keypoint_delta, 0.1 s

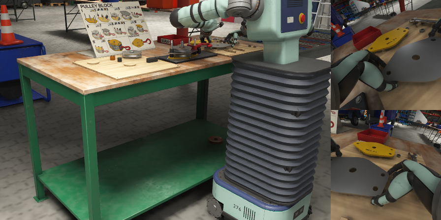R 387 377 2141, -48 82 -31, -54 1 84, 44, tips 12 1 105, 12 78 105, 5 36 62. L 253 376 2054, 34 91 22, 54 0 -84, 24, tips 12 -13 104, 13 -64 105, 5 -36 62. Base. Camera 1248, 0 35 94, 100 -1 0

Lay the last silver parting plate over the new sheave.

R497501498498500504502499496t501502500i501499500m500500500 L500499500498501504503501496t501499500i500501500m500500499 B500500500
